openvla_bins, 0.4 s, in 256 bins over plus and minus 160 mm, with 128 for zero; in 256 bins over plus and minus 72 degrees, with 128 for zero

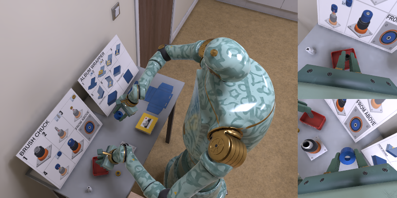R -164 89 1422, -55 59 59, -62 -76 18, 43. L -251 309 1329, -68 28 68, 26 -77 58, 13. Base. Camera 2137, 1 -60 -80

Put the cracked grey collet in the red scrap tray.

128 128 128 128 128 128 77 128 136 138 128 128 128 1 128 128 128
